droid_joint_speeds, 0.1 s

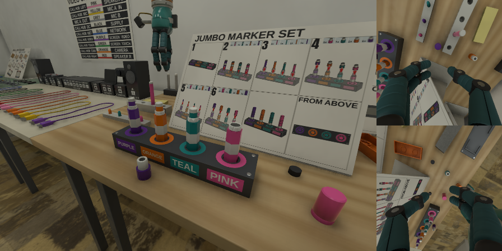R joints 129 51 -90 89 -66 87 23, 504 -74 242, 0 0 -100, -76 -65 0, 39, tips 0 -29 145, 12 28 146, -12 28 146. L joints 119 85 -106 77 -68 83 43, 528 452 176, -3 0 -100, 86 51 -3, 32, tips 0 25 146, 12 -24 147, -12 -24 146. Torso joints 435. Base. Head 40 25. Camera 174 59 205, 70 58 -42, 64 -77 0

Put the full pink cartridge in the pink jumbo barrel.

[0.00, 0.01, 0.00, 0.00, 0.00, 0.00, -0.01, 0.69, 0.000, 0.000, 0.000, 0.000, 0.000, 0.000, 0.000, 0.000, 0.000, -0.22, -0.09, -0.14, -0.78, 0.13, -0.08, -0.75, 0.74, 0.000, 0.000, 0.000, 0.000, 0.000, 0.000, 0.000, 0.000, 0.000, 0.000, 0.000, 0.000, 0.00, 0.00, 0.00]
